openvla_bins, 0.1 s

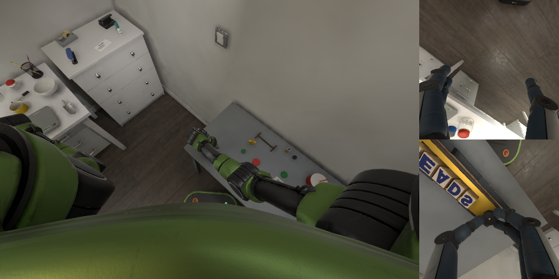R -3 64 1018, 0 39 92, -99 13 -6, 14, tips 0 -17 144, 12 15 146, -12 13 145. L -721 100 789, 0 39 92, -8 92 -39, 126, tips 0 75 145, 12 -74 147, -12 -74 147. Base. Camera 1029, 0 -39 -92

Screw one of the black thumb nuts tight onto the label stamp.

128 128 127 128 131 136 0 128 128 128 128 128 128 128 128 128 128 128 128 128 128 128 255 128 128 128 128 128 128 128 128 128 128 128 128
